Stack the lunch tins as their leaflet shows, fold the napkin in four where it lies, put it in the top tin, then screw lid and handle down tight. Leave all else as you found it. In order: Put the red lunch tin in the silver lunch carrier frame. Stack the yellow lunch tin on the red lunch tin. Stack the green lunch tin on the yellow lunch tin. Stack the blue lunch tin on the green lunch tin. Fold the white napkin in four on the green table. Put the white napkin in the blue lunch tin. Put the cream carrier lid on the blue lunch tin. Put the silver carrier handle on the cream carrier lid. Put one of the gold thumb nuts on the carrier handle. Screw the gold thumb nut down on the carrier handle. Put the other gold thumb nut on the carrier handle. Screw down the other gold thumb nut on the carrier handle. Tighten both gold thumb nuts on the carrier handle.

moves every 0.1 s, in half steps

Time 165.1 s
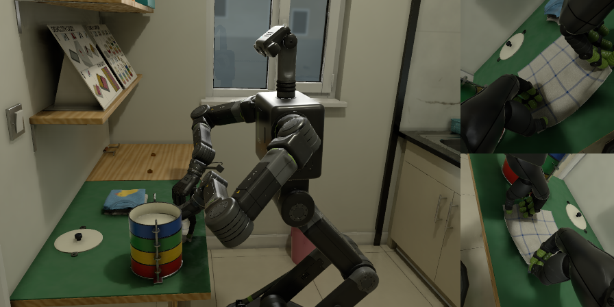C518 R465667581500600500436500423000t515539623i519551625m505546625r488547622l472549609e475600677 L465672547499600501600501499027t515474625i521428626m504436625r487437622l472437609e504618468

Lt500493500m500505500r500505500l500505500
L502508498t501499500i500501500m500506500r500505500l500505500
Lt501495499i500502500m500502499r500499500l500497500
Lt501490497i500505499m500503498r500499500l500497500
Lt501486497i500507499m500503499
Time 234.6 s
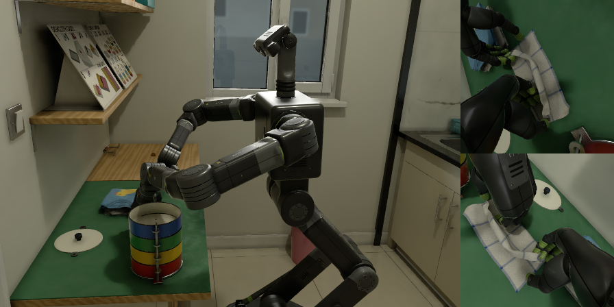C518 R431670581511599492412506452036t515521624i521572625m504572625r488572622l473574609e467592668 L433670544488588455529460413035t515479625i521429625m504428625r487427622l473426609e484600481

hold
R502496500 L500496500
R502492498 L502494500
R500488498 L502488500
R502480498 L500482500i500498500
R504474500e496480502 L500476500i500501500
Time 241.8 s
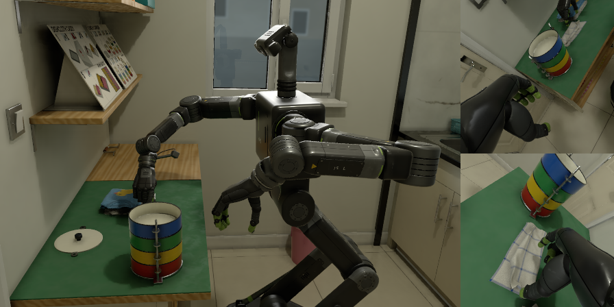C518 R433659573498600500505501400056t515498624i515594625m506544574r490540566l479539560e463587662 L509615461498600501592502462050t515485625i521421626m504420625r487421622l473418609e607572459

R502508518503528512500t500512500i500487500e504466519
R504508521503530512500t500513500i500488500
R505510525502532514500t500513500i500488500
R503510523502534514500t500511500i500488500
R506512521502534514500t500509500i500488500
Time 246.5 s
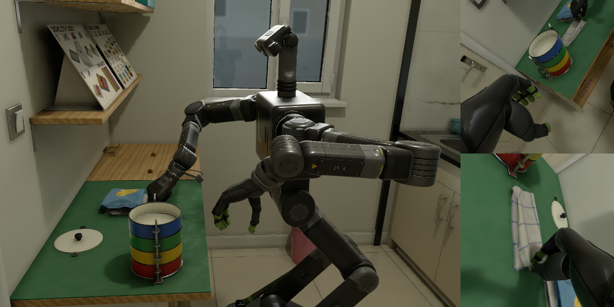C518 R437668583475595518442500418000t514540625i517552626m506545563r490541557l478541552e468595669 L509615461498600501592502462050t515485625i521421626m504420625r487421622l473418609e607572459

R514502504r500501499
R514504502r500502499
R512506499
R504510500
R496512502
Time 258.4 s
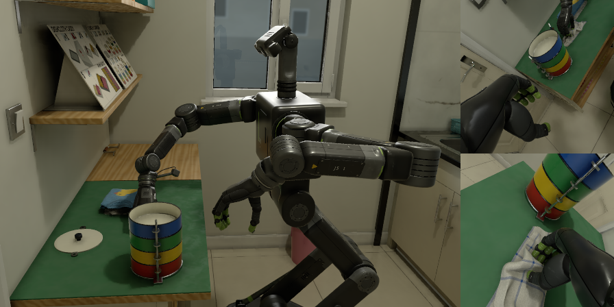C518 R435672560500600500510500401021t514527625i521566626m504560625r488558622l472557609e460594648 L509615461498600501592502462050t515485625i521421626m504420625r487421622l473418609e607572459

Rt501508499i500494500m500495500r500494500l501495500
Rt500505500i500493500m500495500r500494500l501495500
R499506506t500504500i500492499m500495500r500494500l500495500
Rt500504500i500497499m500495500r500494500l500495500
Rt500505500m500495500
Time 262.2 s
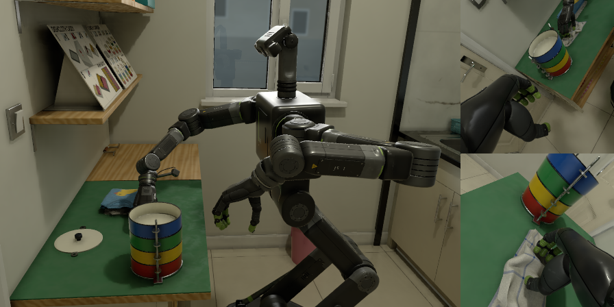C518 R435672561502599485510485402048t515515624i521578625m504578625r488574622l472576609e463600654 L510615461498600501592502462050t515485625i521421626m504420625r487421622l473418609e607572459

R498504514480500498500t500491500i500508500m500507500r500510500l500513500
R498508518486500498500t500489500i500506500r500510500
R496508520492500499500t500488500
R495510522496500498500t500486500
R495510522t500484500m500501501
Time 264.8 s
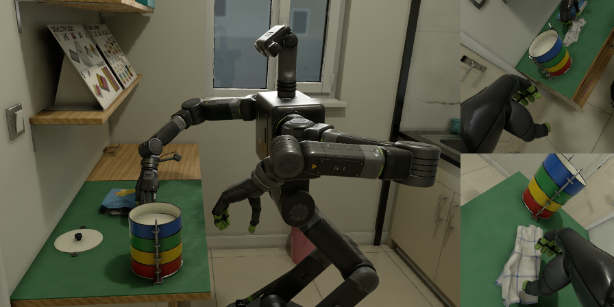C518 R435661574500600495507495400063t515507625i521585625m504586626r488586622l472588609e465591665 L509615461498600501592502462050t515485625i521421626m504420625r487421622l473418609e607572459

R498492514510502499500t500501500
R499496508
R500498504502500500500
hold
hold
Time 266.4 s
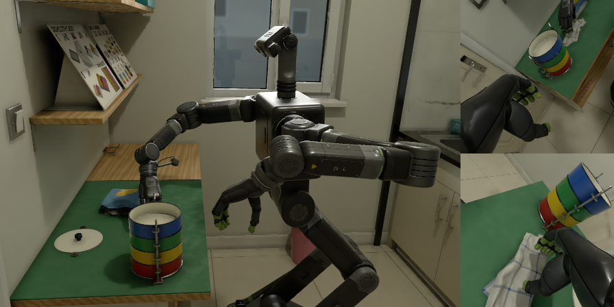C518 R438665565493600497536500407062t515508624i521585625m504586626r488586622l472588609e461593654 L509615461498600501592502462050t515485625i521421626m504420625r487421622l473418609e607572459

R506526487498484502500
R501524494498490502500
R498518500
R500512500
hold
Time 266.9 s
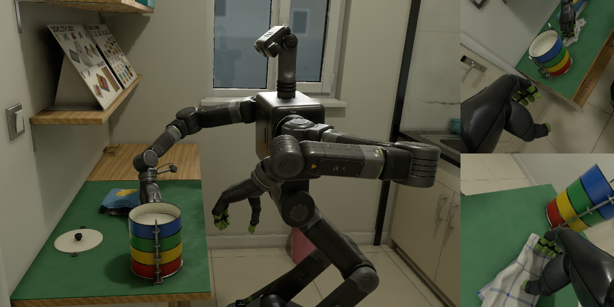C518 R438670562492600496544499410062t515508624i521585625m504586626r488586622l472588609e461598650 L509615461498600501592502462050t515485625i521421626m504420625r487421622l473418609e607572459

R500502502
hold
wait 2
R500504502
R500506502
R498506502
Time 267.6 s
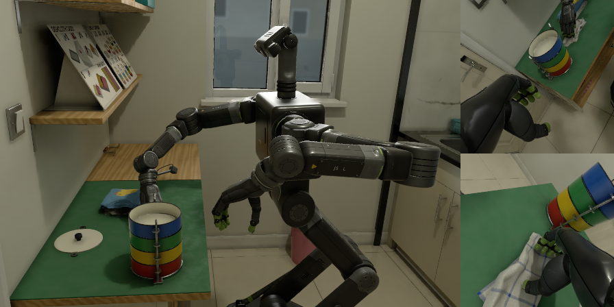C518 R438671562492600496544499410062t515508624i521585625m504586626r488586622l472588609e461598650 L509615461498600501592502462050t515485625i521421626m504420625r487421622l473418609e607572459

R498506500
R500506502
R500506502
R500506502
R500508502
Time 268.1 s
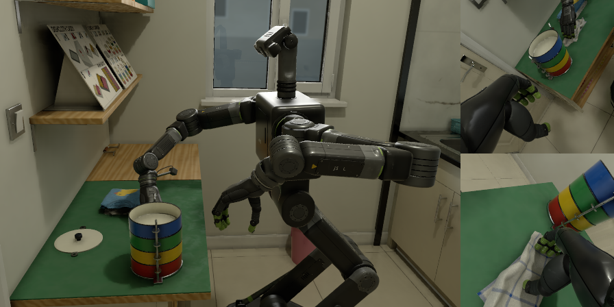C518 R438673562492600495544499410062t515508624i521585625m504586626r488586622l472588609e461599650 L509615461498600501592502462050t515485625i521421626m504420625r487421622l473418609e607572459

R500498502
hold
hold
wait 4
R498502502
R496504500500502500500i500500501
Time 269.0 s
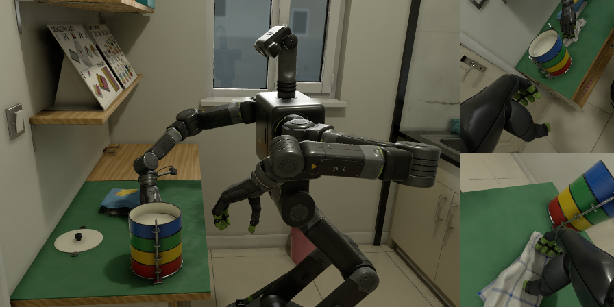C518 R438673562492600495544499410063t515508624i521585625m504586626r488586622l472588609e461599650 L509615461498600501592502462050t515485625i521421626m504420625r487421622l473418609e607572459

R494504497500506500500
R493504495502510500500
R491504495502514500500
R489504493502514500500i499501500
R489502495500514500500
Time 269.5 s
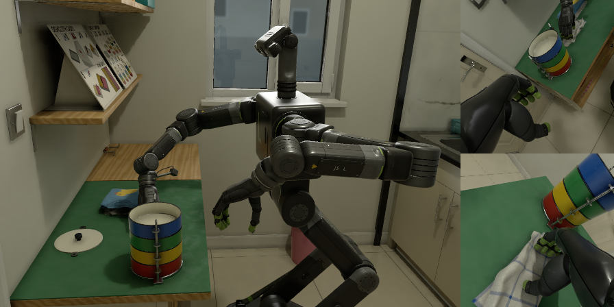C518 R437672561492600497535499406063t515508624i521585626m504586626r488586622l472588609e461599649 L509615461498600501592502462050t515485625i521421626m504420625r487421622l473418609e607572459

R489502495500514502500
R489502495500514502500i499501499
R491502493502512500500
R491502493502512500500
R491500493500512500500
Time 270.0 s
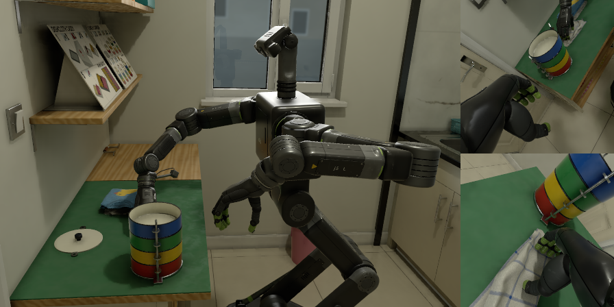C518 R434673559492600498524500403063t515508624i521586625m504586626r488586622l472588609e461598648 L509615461498600501592502462050t515485625i521421626m504420625r487421622l473418609e607572459

R491502495500512500500
R491502495500514500500
R491502493500514502500
R491502493500512502500
R491502495500512500500i500500501
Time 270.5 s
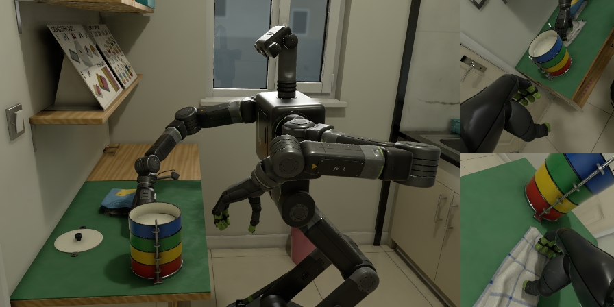C518 R432673557491600498514500401063t515508624i521585625m504586626r488586622l472588609e460597647 L509615461498600501592502462050t515485625i521421626m504420625r487421622l473418609e607572459

R490502497500510500500
R494502499500506500500
hold
Ri500501500
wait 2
R498496502
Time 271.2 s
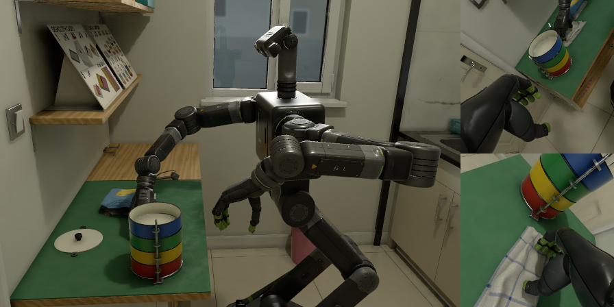C518 R432673556491600498510499400063t515508624i521585626m504586626r488586622l472588609e460596647 L509615461498600501592502462050t515485625i521421626m504420625r487421622l473418609e607572459

R498490502
R498484502
R498480502
R500474500
R502470500
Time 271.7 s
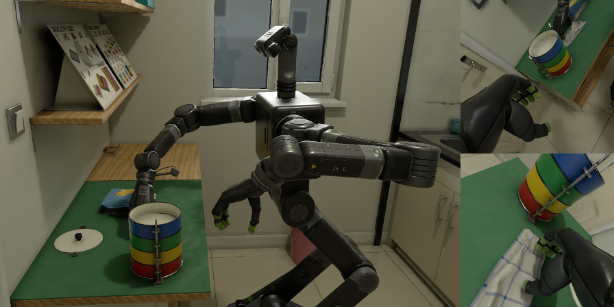C518 R432668556491600499510500400063t515508624i521586626m504586626r488586622l472588609e459594647 L509615461498600501592502462050t515485625i521421626m504420625r487421622l473418609e607572459

R502470500
R500470504
R500472514
R501474528
R503482543500500496500e508484535
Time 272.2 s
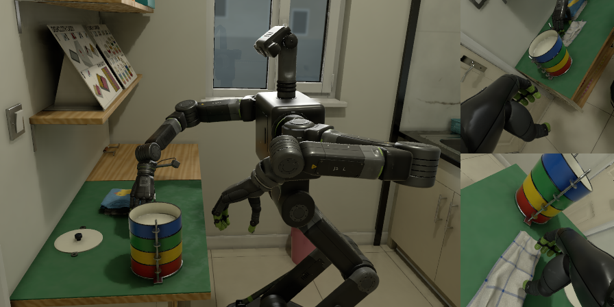C518 R432661560491600499510500400063t515508624i521586626m504586626r488586622l472588609e460590651 L509615461498600501592502462050t515485625i521421626m504420625r487421622l473418609e607572459

R502488553501500492500
R501498559501500490500
R499504558501500490500
R498502550501500492500
R497502542501500492500
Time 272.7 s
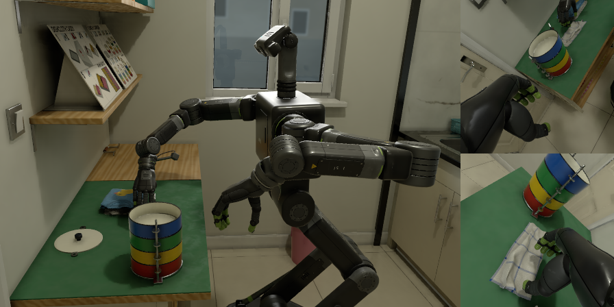C518 R433661573499600500510500400063t515508624i521586626m504586626r488586622l472588609e463590661 L509615461498600501592502462050t515485625i521421626m504420625r487421622l473418609e607572459

R499500524
R499500510
hold
hold
R500500504t500505500i500496500m500494500r500495500l500495500
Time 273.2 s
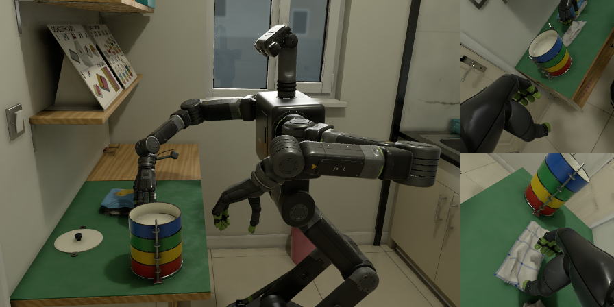C518 R433661575500600500510500400063t515508624i521586626m504586626r488585622l472587609e464591663 L509615461498600501592502462050t515485625i521421626m504420625r487421622l473418609e607572459

R497502508t500511500i500490500m500489500r500489500l500489500
R497506512i500489500m500493500r500494500
R496510514500502500500t500504500i500496500m500494500r500495500l500497500
R496512518t500499500i500498500m500499500l500499500
R498514518t500506499i500495499m500497499e503500510
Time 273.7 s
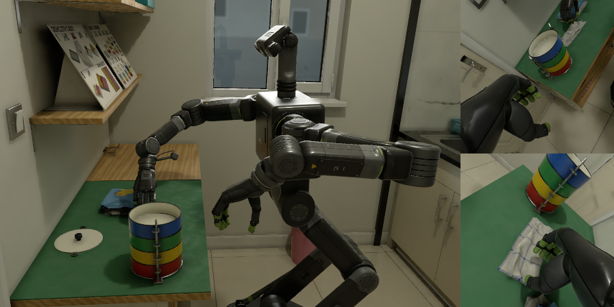C518 R432663578500600500509500400044t515517625i521576626m504576626r488576622l472577609e465592665 L509615461498600501592502462050t515485625i521421626m504420625r487421622l473418609e607572459

R498516518500502500500t500501500i500498500m500499500
R498516516t500505499i500497499m500498499
R499516512t500499500i500502500m500500501
R501518510m500501500
R501518506m500501500
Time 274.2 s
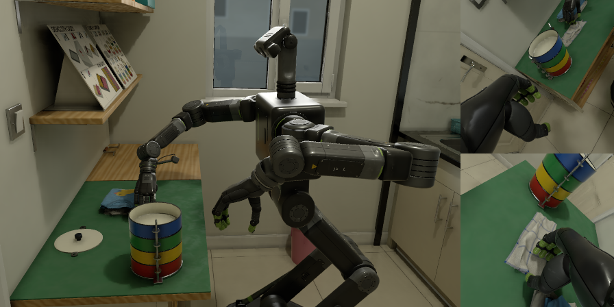C518 R432668581500600500508500400040t515520624i521574625m504575625r488576622l472577609e466593666 L509615461498600501592502462050t515485625i521421626m504420625r487421622l473418609e607573459

R500516504
R500512502
R500510502
hold
hold
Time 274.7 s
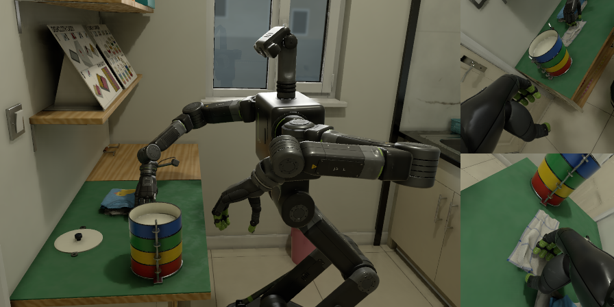C518 R432670581500600500508500400040t515520624i521574625m504575625r488576622l472577609e466595666 L509615461498600501592502462050t515485625i521421626m504420625r487421622l473418609e607573459

hold
R500500502
R500502502
R500506502
R498506502
R498506500
R498506500
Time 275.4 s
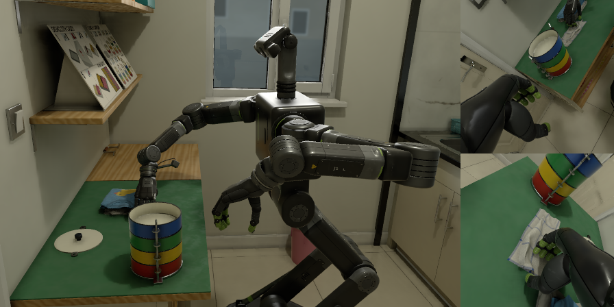C518 R432671581500600500508500400040t515520624i521574625m504575625r488576622l472577609e466596666 L509615461498600501592502462050t515485625i521421626m504420625r487421622l473418609e607573459

R498508502
R498506502
R500506500
R500508502
R500500502
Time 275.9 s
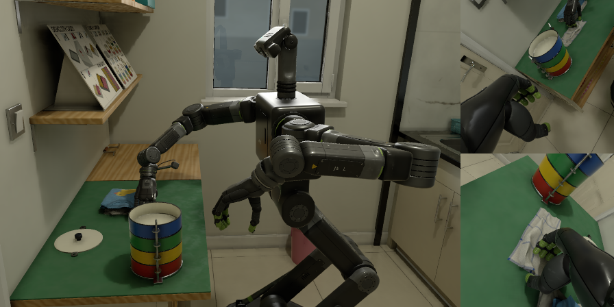C518 R432673581500600500508500400039t515520624i521574625m504574625r488576622l472577609e466597665 L509615461498600501592502462050t515485625i521421626m504420625r487421622l473418609e607573459

hold
hold
hold
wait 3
R500500502496500500500
R500502504492500499500
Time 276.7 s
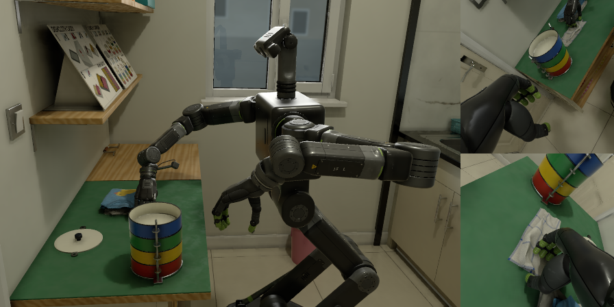C518 R432673581500600498508498400040t515520624i521574625m504575625r488576622l472577609e466597665 L509615461498600501592502462050t515485625i521421626m504420625r487421622l473418609e607573459

R498504504
hold
R498504502498500500500
hold
Rt500500501
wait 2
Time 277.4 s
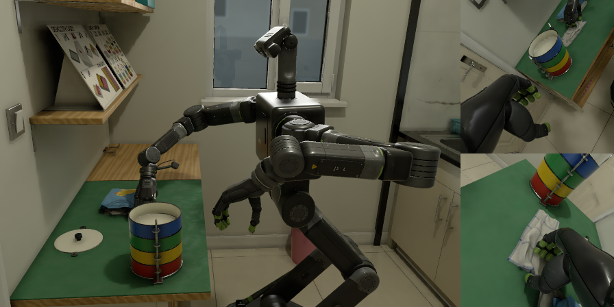C518 R432672581500600496508496400040t516519625i521574625m504575625r488576622l472577609e467598666 L510615461498600501592502462050t515485625i521421626m504420625r487421622l473418609e607573459

R500506502t499505500i500495500m500495500r500494500l500496500
R500506500t499506500
R500504496i500495500m500495500r500494500l500495500
R501504494t500507499i500495500m500495500r500494500l500495500
R499504492t500508499i500495500m500495500r500494500l500495500
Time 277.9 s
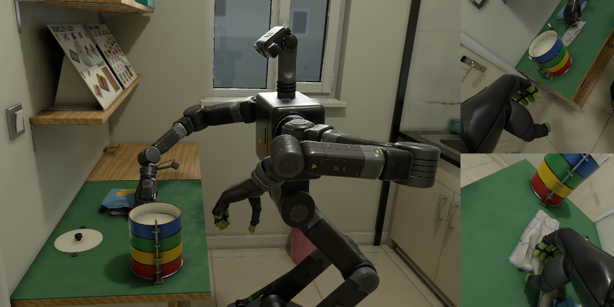C518 R432672580500600496508496400032t515521625i521567625m504567625r488567622l472570609e467598666 L509615461498600501592502462050t515485625i521421626m504420625r487421622l473418609e607573459

R499504492t500508499i500495500m500495500r500494499l500495500
R501504492t500507499i500495500m500495500r500494499l500494500
R501502492i500495500m500495500r500494500l500494500
R501502492t500507500i500495500m500495500l501494500
R499504494t500505500i500495500m500495500r500495500l501494500
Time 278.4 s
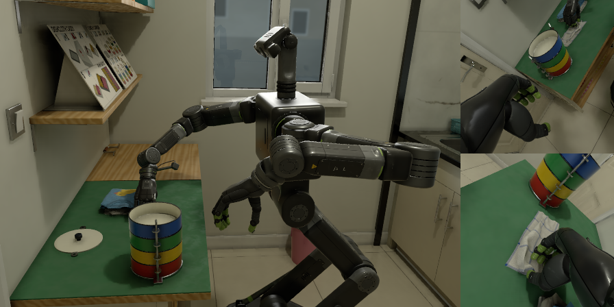C518 R432672578500600496508496400019t515526625i521559625m504560625r488558622l472561609e466598665 L509615461498600501592502462050t515485625i521421626m504420625r487421622l473418609e607573459

R499504494t500506500i500495500m500495500r500495500l500494500
R499504494t500509499i500495500m500495500r500495500l500494500
R499504494t500510499i500494500m500495500r500495500l500494500
R499504494t500510499i500494500m500495500r500495500l500494500
R501502494t500509499i500494499m500495500r500495500l500494500
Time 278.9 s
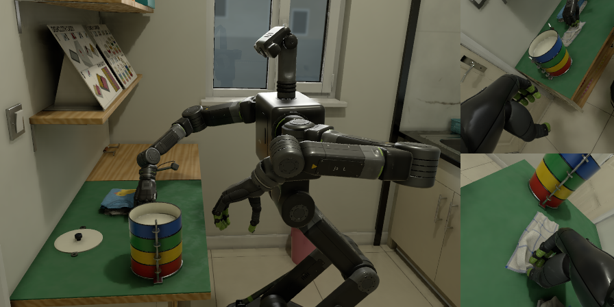C518 R432672577500600496508496400007t515530625i521551626m504552625r488550622l472552610e466598663 L509615461498600501592502462050t515485625i521421626m504420625r487421622l473418609e607573459

R501502494t500509499i500494498m500495500r500496500
Rt500509499m500495500
Rt500508500
R498504500t500509499i500499500
Rt500510499
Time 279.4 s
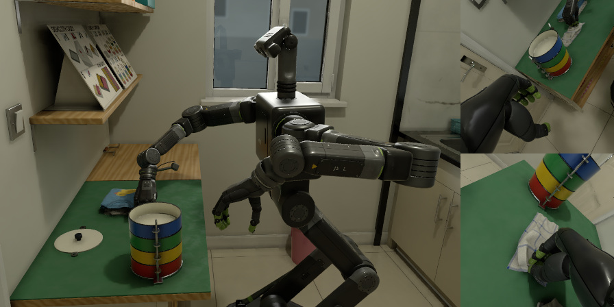C518 R432672576500600496508496400000t515535626i521549625m504547626r488547622l472548610e466598663 L510615461498600501592502462050t515485625i521421626m504420625r487421622l473418609e607573459

Rt500512498
Rt500510497m500499499
Rt501514495i499495498m500498498
Rt502520493i499492497m500496498
Rt503529489i498487495m501494497
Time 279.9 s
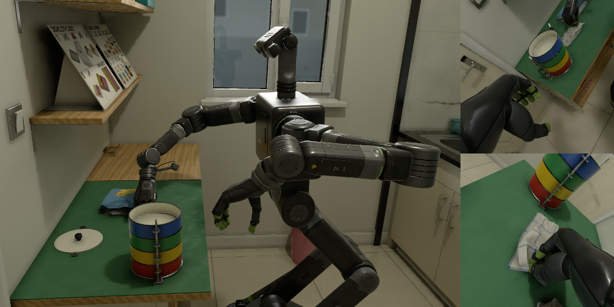C518 R432672576500600496508496400000t515537626i521549625m504546625r488547622l472548610e466598663 L509615461498600501592502462050t515485625i521421626m504420625r487421622l473418609e607573459

Rt504537483i498483492m501492496
Ri499482492
Rt505536483
R500500500
R500494500
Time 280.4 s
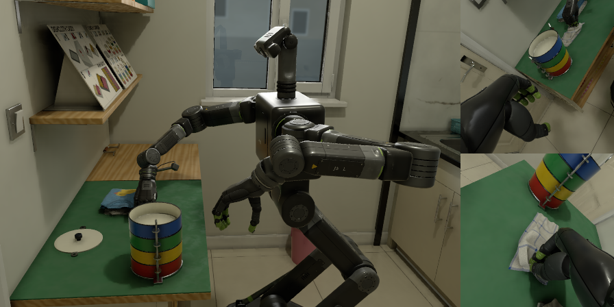C518 R433672576500600496508496400000t514539625i520549625m503544625r488547622l472548610e466599663 L509615461498600501592502462050t515485625i521421626m504420625r487421622l473418609e607573459

R498488502
R497482506
R497482510
R497482512
R499484510
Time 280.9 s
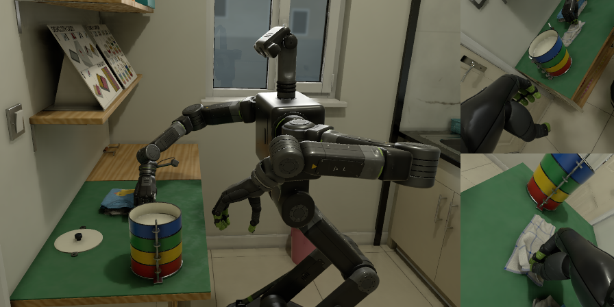C518 R432669577500600496508496400000t514539625i520549625m503544625r488547622l472548610e466597665 L509615461498600501592502462050t515485625i521421626m504420625r487421622l473418609e607573459

R499486508
R499492506
hold
hold
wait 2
R499506506502500500500
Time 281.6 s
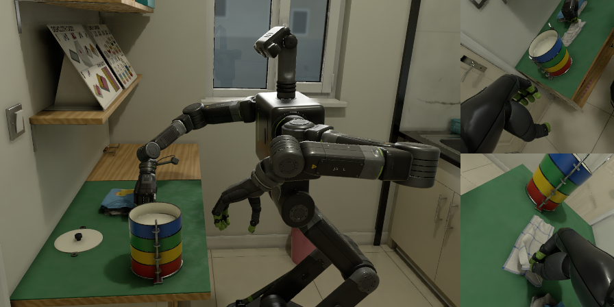C518 R432667578500600496508496400000t514539625i520549625m503544625r488547622l472548610e466596666 L509615461498600501592502462050t515485625i521421626m504420625r487421622l473418609e607573459

R499512510504500500500
R499518512504500500500
R499518510504500500500
hold
R500502502
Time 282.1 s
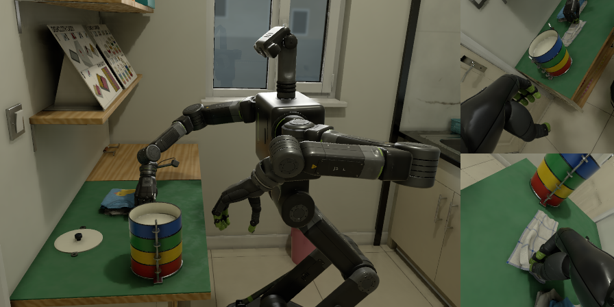C518 R432671580500600499508499400000t514539625i520549625m503544625r488547622l472548610e466597666 L509615461498600501592502462050t515485625i521421626m504420625r487421622l473418609e607573459

hold
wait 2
Rt504530486i499486494m502497497r499503500l499503500
R498496502t502508495i501504500m500511501r498516502l497515502
R500490500t501482499i500524501m500530502r498528501l498528501
R500484500t501471500i500529500m500529501r500525500l501526500
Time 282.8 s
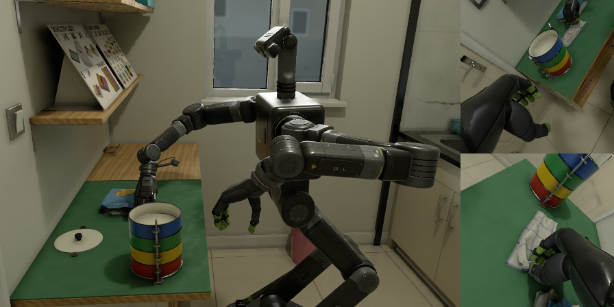C518 R432669580500600499508499400015t515534624i522563626m503565626r486568623l469569611e466596666 L509615461498600501592502462050t515485625i521421626m504420625r487421622l473418609e607573459

R500480498t501470501i499525499m501521499r502515498l503519498
R500478498t500485500m501512499r502510499l502510498
R502478498m500506500r501506499l501505499e496482500
R500482498m500503500
R500490498
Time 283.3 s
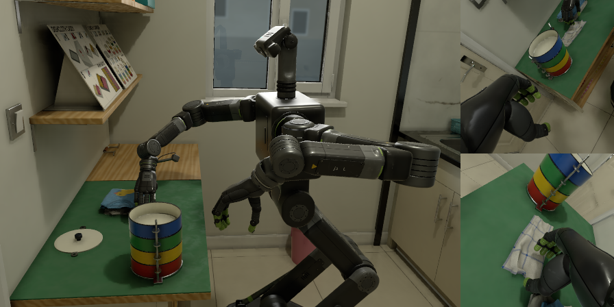C518 R432665579500600499508499400055t515512624i521582625m504581625r488581621l472584609e466593666 L509615461498600501592502462050t515485625i521421626m504420625r487421622l473418609e607572459

hold
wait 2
R498500502
R498504502
R498508500502500500500
R500512496
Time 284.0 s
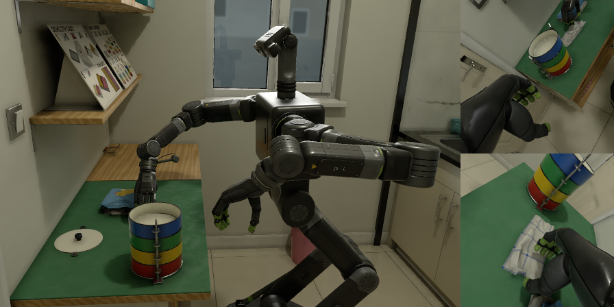C518 R432665579500600500508500400055t515512624i521582625m504581625r488582621l472584609e466593665 L509615461498600501592502462050t515485625i521421626m504420625r487421622l473418609e607572459

R500514496
R498516496
R498516500
R498516502
R498512502
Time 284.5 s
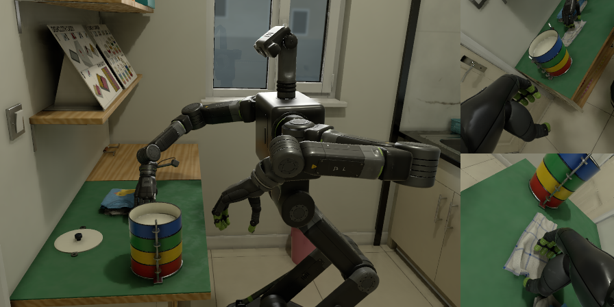C518 R432670578500600500508500400055t515512624i521582625m504581625r488582621l472584609e465596664 L509615461498600501592502462050t515485625i521421626m504420625r487421622l473418609e607572459

R498506500
hold
R500500502
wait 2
R500502502
R500504500
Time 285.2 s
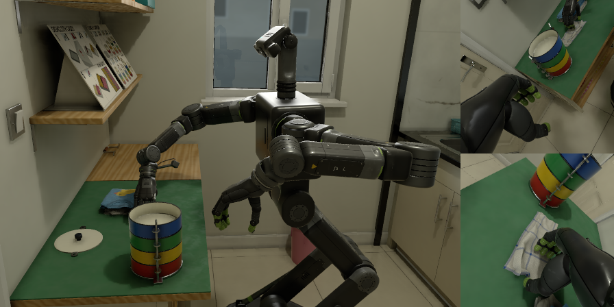C518 R432671578500600500508500400055t515512624i521582625m504581625r488582621l472584609e465596663 L509615461498600501592502462050t515485625i521421626m504420625r487421622l473418609e607572459

R500506500
R500506500
R500506502
R500506502
R500506500
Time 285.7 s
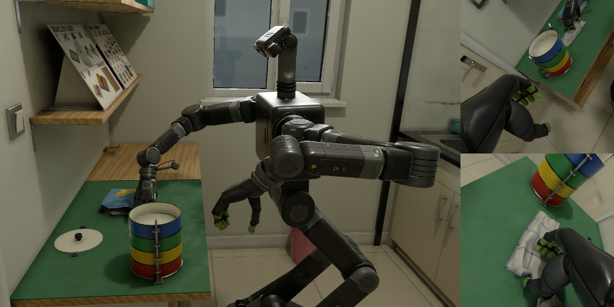C518 R432672578500600500508500400055t515512624i521582625m504581625r488582621l472584609e465597663 L509615461498600501592502462050t515485625i521421626m504420625r487421622l473418609e607572459

R500506500
R500506500
R500500502
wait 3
Rm500501501
hold
hold
Rm500502500
R498504502
hold
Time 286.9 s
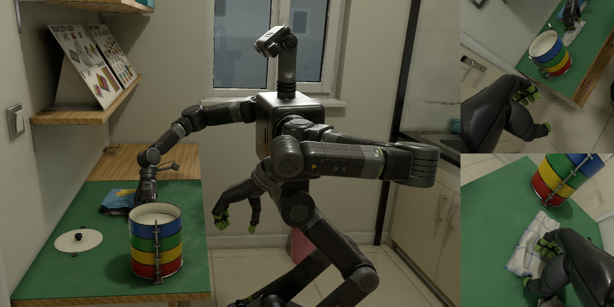C518 R432673577500600500508500400054t515512624i521581625m504581625r488582621l472584609e465598663 L509615461498600501592502462050t515485625i521421626m504420625r487421622l473418609e607572459

R500506502
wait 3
Rt500505500i500495501m500497501r500496500l500496500
R498506498t500510500i500490500m500491500r500490500l500490500
R498506496t500512500i500488500m500488500r500488500l500489500
R500506496t500511500i500487500m500488500r500489500l500489500
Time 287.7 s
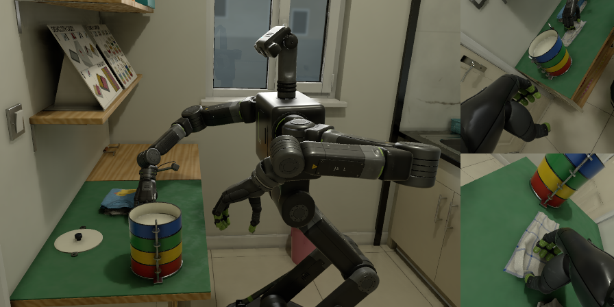C518 R433673576500600499508499400039t515520625i521575626m504573625r488573621l472574609e465598662 L510615461498600501592502462050t515485625i521421626m504420625r487421622l473418609e607572459

R500506498t500501500i500498500m499500500r500496500l500496500
R498508500t500506499i500494499m500499500r500496500l500496500
R498508500t501511497i500492498m500497499r500495500l500496500
R500508498t501512497
R500506496
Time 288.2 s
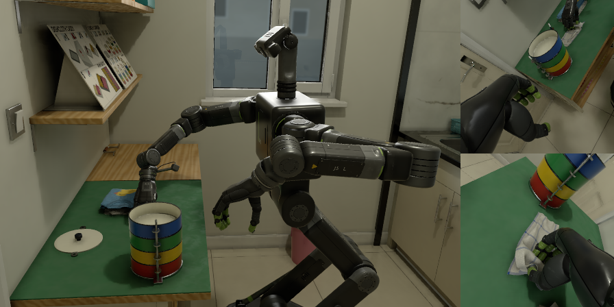C518 R433673575500600499508499400022t516531623i521568625m504567625r488564621l472567609e465598661 L509615461498600501592502462050t515485625i521421626m504420625r487421622l473418609e607572459

R498506496i500495500m500498500l501498500
R498506498t500502500i500496500r500499500
R500506500i500497500m500499500l500498500
Rt500503500i500497499m500498500r500498500l500498500
R500508502t499502500r500498500l500498500
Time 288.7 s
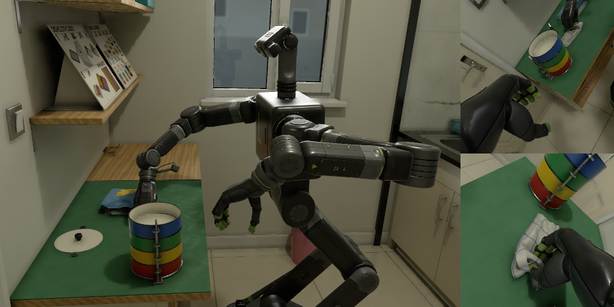C518 R433673573500600500508500400012t516537622i521562624m504564624r488562621l472564609e464598660 L509615461498600501592502462050t515485625i521421626m504420625r487421622l473418609e607572459

Rt499499501i500499500r500498500l500498500
Rt499497501r500498500
Rt500496501i500501501m500501501l500499500
Rt500496501l500499500
Rr500499500
